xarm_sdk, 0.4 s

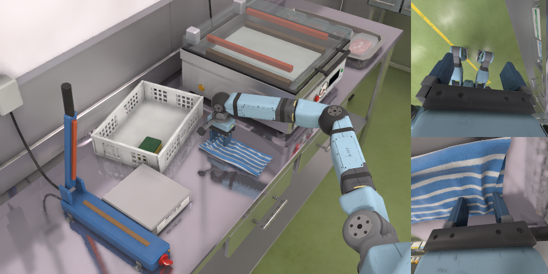R 344 -911 864, 0 0 -100, 71 -71 0, 50. L 575 -13 1031, 0 0 -100, 0 -100 0, 94. Camera 609 420 2071, -11 -74 -66, -99 15 1
right.set_servo_cartesian([344.3, -911.1, 864.4, -179.9, 0.0, 45.1])
right.set_gripper_position(452)
left.set_servo_cartesian([575.1, -13.5, 1030.6, 180.0, 0.0, 0.0])
left.set_gripper_position(850)

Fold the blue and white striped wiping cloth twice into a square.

right.set_servo_cartesian([344.4, -911.2, 860.4, -179.6, 0.0, 45.2])
right.set_gripper_position(451)
left.set_servo_cartesian([575.3, -14.0, 1030.7, 180.0, 0.0, 0.0])
